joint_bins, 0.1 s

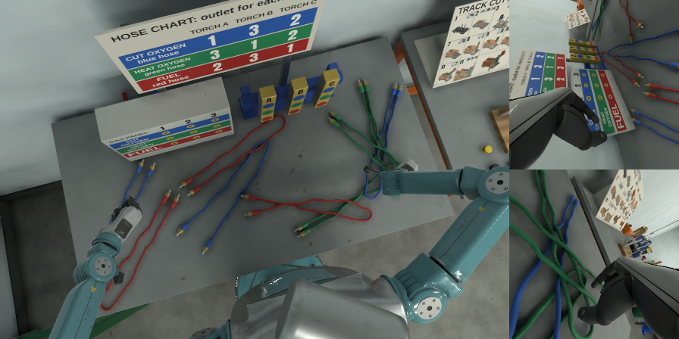R joints -58 123 17 123 50 -75 136, 339 -445 27, -20 -9 -98, 45 -89 -1, 27, tips 15 18 124, 15 76 125, 6 44 74. L joints 11 128 -26 127 -21 3 79, 444 397 256, 57 31 -76, -47 88 0, 9, tips 15 -29 125, 15 -63 126, 6 -44 75. Torso joints 348. Base. Camera 264 85 1274, 18 -5 -98, -26 -96 0

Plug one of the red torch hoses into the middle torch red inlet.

139 125 126 132 133 124 122 69 128 128 128 128 128 128 128 128 128 128 128 128 128 128 128 128 26 128 128 128 128 128 128 128 128 128 128 128 128 128
